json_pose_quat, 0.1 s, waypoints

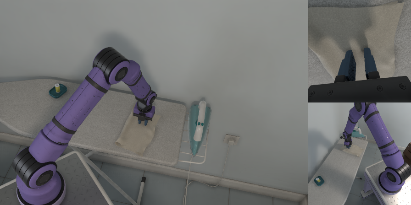R 354 -650 901, -1 -1 -100, -78 -63 1, 20. Camera -558 58 2407, 50 -42 -76, -56 -82 8
{"arm": {"position": [0.354, -0.650, 0.901], "rotation": [0.005, 0.902, -0.431, -0.002], "gripper": 0.020}}

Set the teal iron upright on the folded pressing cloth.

{"arm": {"position": [0.345, -0.650, 0.936], "rotation": [0.005, 0.900, -0.435, -0.002], "gripper": 0.028}}
